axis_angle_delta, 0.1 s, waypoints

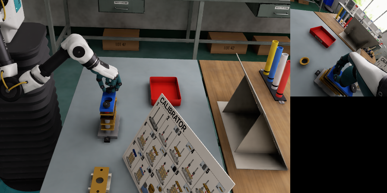R 455 -300 970, 0 -1 -100, 100 9 0, 19, tips 15 29 124, 23 63 125, 6 63 125, -10 43 56, -22 42 51. Base. Camera 498 -1347 1683, 8 81 -58, 100 -8 3

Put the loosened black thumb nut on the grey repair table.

position: -0.1 0.0 0.0; rotation: 0.03 0.01 1.00 14.5; gripper: 0.5; thumb: 0.1 2.5 -0.9; index: -0.2 -1.3 -0.4; middle: -0.1 -1.3 -0.5; ring: 0.0 -0.1 0.0; little: 0.1 -0.1 0.1
base: 0.0 0.0 0.0
